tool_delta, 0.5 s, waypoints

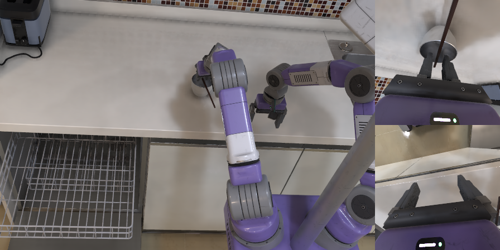R 402 1106 1017, 0 100 0, -100 0 -4, 94. L 191 1106 1234, -14 87 48, -96 0 -28, 26. Camera 2052, 9 75 66, 99 -12 0

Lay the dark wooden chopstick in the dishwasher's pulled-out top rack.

R500500500 L498500497500500500480
